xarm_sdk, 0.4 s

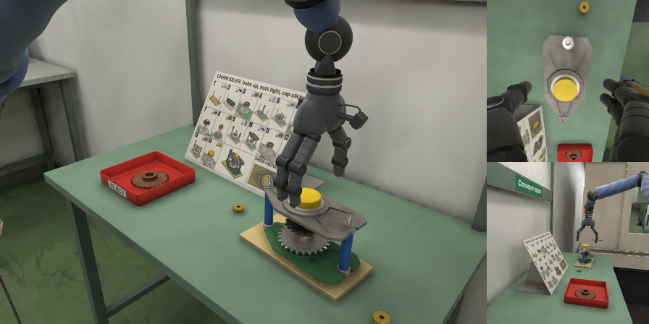R 209 -806 195, 0 1 -100, -73 68 0, 129, tips 0 -78 176, 15 74 178, -15 74 178. Base. Camera -477 -731 562, 90 8 -44, 9 -100 0
arm.set_servo_cartesian([208.6, -806.0, 194.8, 179.9, 0.5, -132.8])
arm.set_gripper_position(720)
arm.move_thumb(0.0, -77.9, 176.2)
arm.move_index(15.2, 73.7, 177.9)
arm.move_middle(-15.2, 73.6, 178.0)
base.move(0.0, 0.0, 0.0)

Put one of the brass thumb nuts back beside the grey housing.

arm.set_servo_cartesian([206.6, -809.0, 207.6, 179.8, 0.5, -132.8])
arm.move_thumb(0.0, -76.3, 176.2)
arm.move_index(15.2, 74.9, 177.8)
arm.move_middle(-15.2, 74.8, 177.8)
